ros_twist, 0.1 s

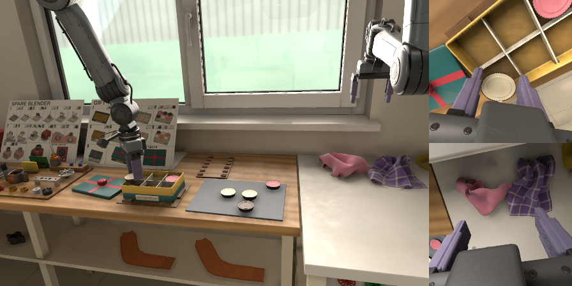R 361 -262 274, 17 0 -98, 0 -100 0, 94. L 102 488 86, 0 0 -100, -71 -71 0, 50. Base. Camera -700 4 488, 91 24 -33, 23 -97 -6

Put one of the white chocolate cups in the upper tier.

right_twist: {linear: {x: 0.000, y: 0.000, z: 0.000}, angular: {x: 0.00, y: 0.00, z: 0.00}}
right_gripper: {position: 0.094}
left_twist: {linear: {x: -0.001, y: -0.005, z: -0.030}, angular: {x: 0.00, y: 0.00, z: 0.00}}
left_gripper: {position: 0.047}
cmd_vel: {linear: {x: 0.000, y: 0.000}, angular: {z: 0.00}}
